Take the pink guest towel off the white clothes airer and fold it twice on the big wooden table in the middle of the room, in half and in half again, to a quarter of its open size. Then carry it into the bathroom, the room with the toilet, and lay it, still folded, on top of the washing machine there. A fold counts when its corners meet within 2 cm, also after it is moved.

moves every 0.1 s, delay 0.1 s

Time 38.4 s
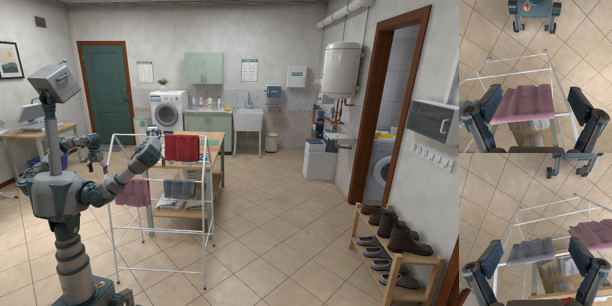C519 R389647621499600500403499524096e401602541 L296662625499600500403499525096e222626655

B517454539
B515459535
B513465530
B510470525
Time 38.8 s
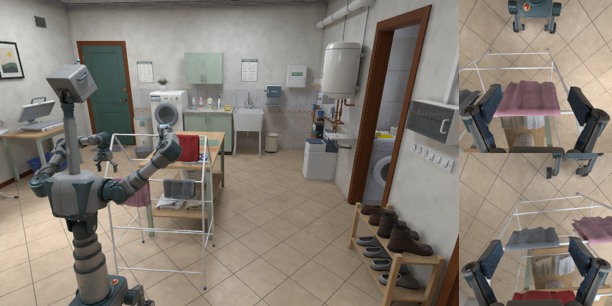C519 R400647636499600500401499512096e423602559 L308662630499600500401499513096e231626650

B508476520
B506482515
B504488510
hold
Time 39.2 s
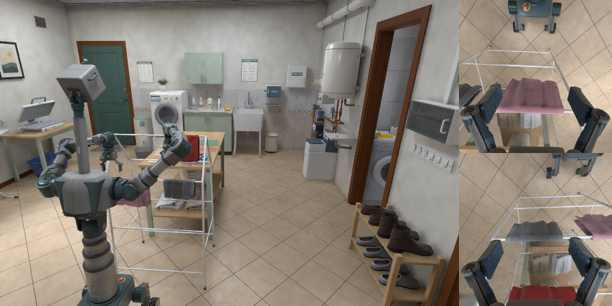C519 R405647644499600500400499507096e433601569 L314662632499600500400499508096e236626648

hold
hold
hold
hold
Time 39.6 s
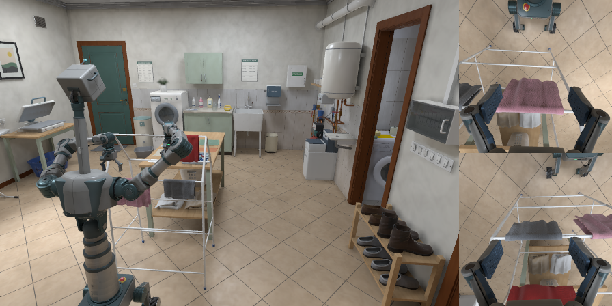C519 R405646644500600500400500506096e435601570 L313662632500600500400500507096e236626648

hold
hold
hold
hold
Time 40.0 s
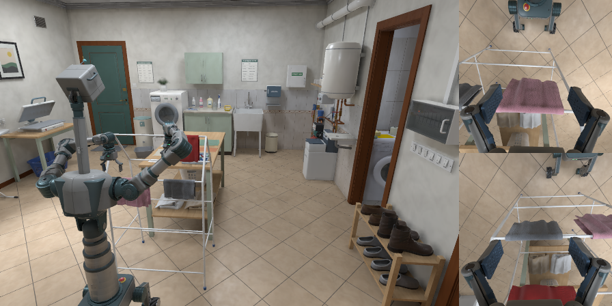C519 R405647644499600500400500506096e435602570 L314662632499600500400499507096e237626648

hold
hold
R499494498e499495501 L499494498e504506504
R499485498e498486499 L499486498e508508506
R498477498501500500500e496478499 L498479498501500500500e510504505
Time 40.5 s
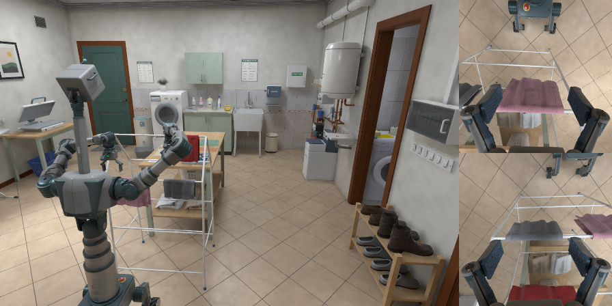C519 R405646644500600500400500506096e435601570 L314662632499600500400500507096e238627648

R498474498e495475499 L498475498e510499504
R499474498e496476501 L499475499e509496502
R499477499e497478502 L499478500e508495501
R499481500e498479503 L499481500e507496501
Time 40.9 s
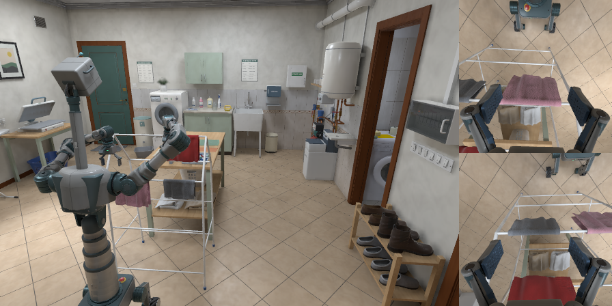C519 R405635643499600501400499506096e433591569 L314651632500600501400500507096e242626650

R499488500e500481504 L499487500e505498501
R499495500 Le505504502
R499499499499500500500
L499500500499500500500
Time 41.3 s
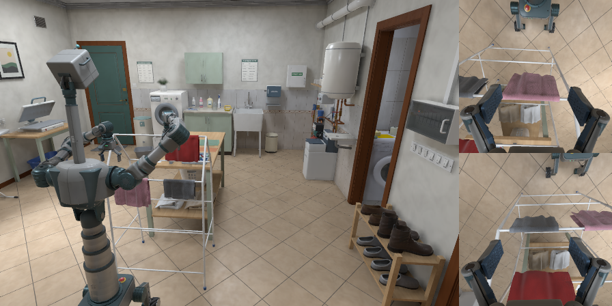C519 R405630644499600500400499506096e433583569 L314645632500600500400500508096e244625650

hold
hold
R497500498503497500481 L497500498500499499481e495498499
R496505499507492502463 L496504499499497497463e487498498
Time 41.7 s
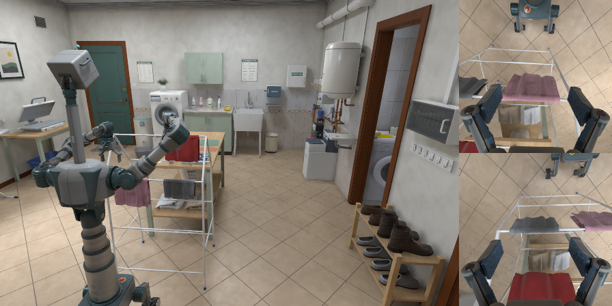C519 R405631644499600499400499506096e433584569 L314646632500600499400500507096e244626651

R493511500512486504500 L493510502497494494500e477504497
R491516500516480505460 L491515503496492492460e468507495
R490519500518476505477 L490517504495490491475e465507493
R489520500519475505482 L490516505495490490482
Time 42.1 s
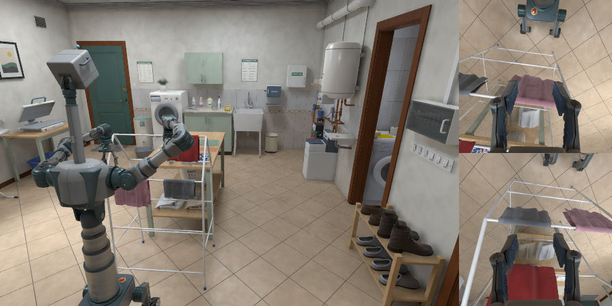C519 R404635644494599512401496490055e441593564 L312650633506600497400506501055e234627649

R489521499519475506500 L489517504495490490500e465515490
R489522499518474505500 L489519504495489490500e467519489
R490521500516474500500 L489518506495489489500
R490523500513475493500 L489519506495489489500
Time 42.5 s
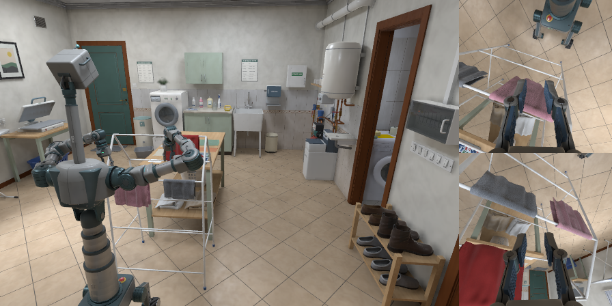C519 R399646645475590537415498448028e452617559 L307659636523597491404521482028e219633645

R489523500509476486500 L489520506495489489500
R490524499507477481500 L488521506494489489500
R490525499507477478500 L488521507494489489500
R491525500507477478500 L489520507495489490500
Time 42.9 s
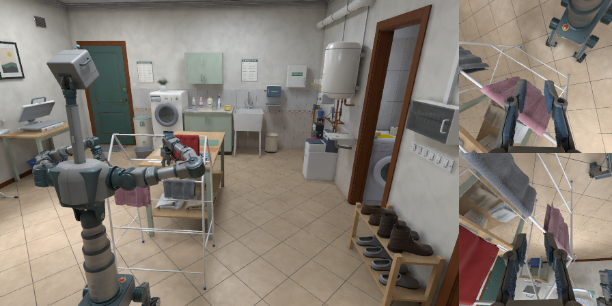C519 R395657645477588541442521421028e454624560 L303669639541590488413534464028e205645637

R491525500507476481500 L489521508495489489500
R491526500509475484500 L489522508494488488500
R490528500511474488500 L488523508494487488500
R488530500512472492500 L488524508494486487500
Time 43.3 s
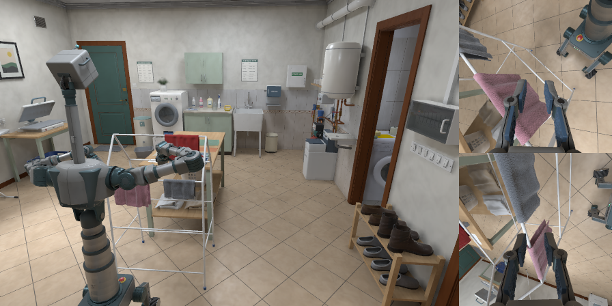C519 R391667646487589544478541411028e453619563 L299677642555582488426543449028e193655626

R488530500513471495500 L487525509493486487500
R488530500514471497500 L487525509493486486500
R488531502517473497500e501563484 L487526509493486486500
R487532503519476498500e496560480 L486526509493486486500
